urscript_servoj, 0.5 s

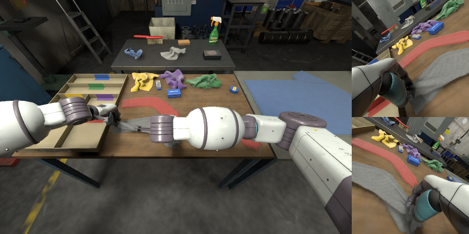R joints 85 27 -88 124 26 -106 104, 562 32 833, -1 0 -100, 96 -27 -1, 0, tips 22 57 149, 31 66 152, 6 67 152. L joints 92 73 -90 122 38 -52 62, 632 323 838, 0 0 -100, -100 9 0, 0, tips 22 -51 151, 29 -70 154, 6 -66 153. Torso joints 455. Base. Head 0 50. Camera 205 0 1407, 64 0 -77, 0 -100 0
servoj([1.4918, 0.4790, -1.5307, 2.1573, 0.4499, -1.8454, 1.8081]) # right
rq_move(255) # right
set_thumb([0.022, 0.057, 0.149]) # right
set_index([0.031, 0.066, 0.152]) # right
set_middle([0.006, 0.067, 0.152]) # right
servoj([1.6003, 1.2806, -1.5648, 2.1225, 0.6717, -0.9043, 1.0737]) # left
rq_move(255) # left
set_thumb([0.022, -0.051, 0.151]) # left
set_index([0.029, -0.070, 0.154]) # left
set_middle([0.006, -0.066, 0.153]) # left
set_torso([0.455])
set_base([0.000, 0.000, 0.0000])
set_head([0.0009, 0.8795])

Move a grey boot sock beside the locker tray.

servoj([1.4922, 0.4795, -1.5477, 2.1502, 0.4441, -1.8328, 1.8181]) # right
set_thumb([0.022, 0.052, 0.150]) # right
set_index([0.030, 0.067, 0.152]) # right
set_middle([0.006, 0.070, 0.152]) # right
servoj([1.5785, 1.2708, -1.5683, 2.1114, 0.6441, -0.8928, 1.0898]) # left
set_thumb([0.022, -0.053, 0.150]) # left
set_index([0.030, -0.066, 0.153]) # left
set_middle([0.006, -0.069, 0.153]) # left
set_base([0.000, 0.000, -0.0001])
set_head([-0.0012, 0.8781])
